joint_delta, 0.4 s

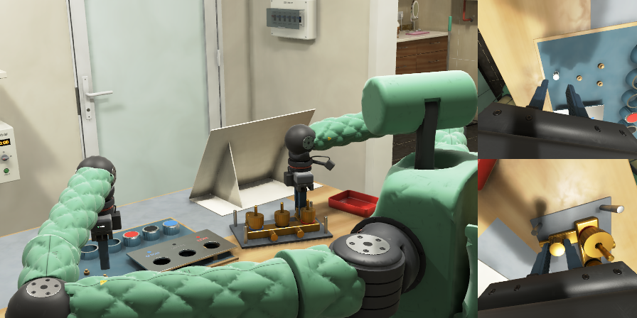R joints 116 73 -109 137 -81 88 -162, 519 -322 51, 0 0 -100, -71 71 0, 27. L joints 96 56 -85 113 96 -97 105, 709 270 88, 0 0 -100, 74 -68 0, 35. Torso joints 509. Camera -335 1214 737, 55 -79 -29, -83 -56 -3

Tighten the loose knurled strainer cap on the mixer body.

R503500494502498497592495 L498501499501498502500500 T503
